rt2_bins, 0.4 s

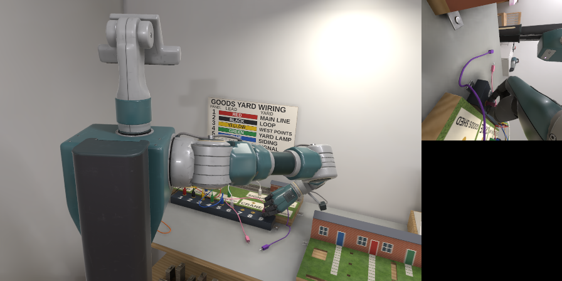R 492 -366 47, 42 61 -68, -84 54 -3, 0, tips 14 38 124, 16 59 126, 7 45 62, -10 43 56, -22 41 51. Camera -616 -199 675, 95 4 -30, 5 -100 2

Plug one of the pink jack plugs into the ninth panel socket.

0 128 128 132 128 128 128 255 123 111 134 124 149 137 128 128 128 128 128 128 128 128 128
